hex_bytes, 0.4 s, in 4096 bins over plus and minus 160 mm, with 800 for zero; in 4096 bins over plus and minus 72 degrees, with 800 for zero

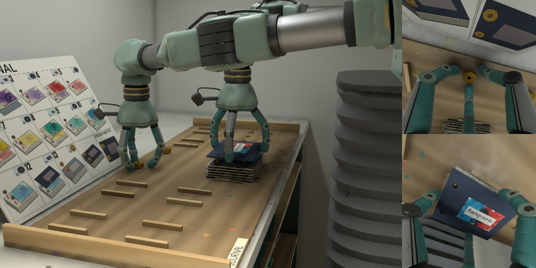R 79 258 948, 0 100 0, 30 0 95, 115, tips 0 -64 148, 57 32 147, -58 33 147. L -147 301 980, 0 100 0, -46 0 89, 39, tips 0 28 147, 24 -14 147, -24 -14 147. Base. Camera 325, 0 23 97, 100 0 0

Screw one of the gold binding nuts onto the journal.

8008008008008008004C08007F17FE800800800800800800800800800800800800D7E8007A98007C082F80085182F801800800800
